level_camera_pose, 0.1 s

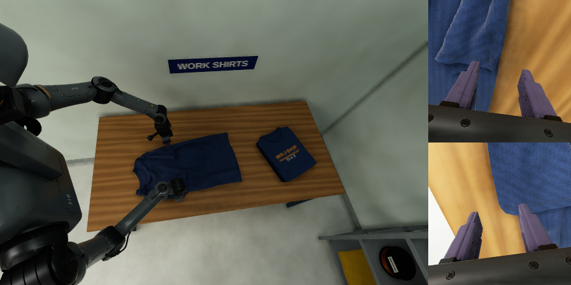R -100 1194 242, 0 100 0, -11 0 99, 51. L -214 1191 583, 0 100 0, -35 0 94, 53. Base. Camera 1271, 7 89 44, 100 -8 0
R475799310500600500489500599051 L447798396500600500465500594053 B500500500

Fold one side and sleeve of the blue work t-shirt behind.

R475802310500600500488500599061 L447801395
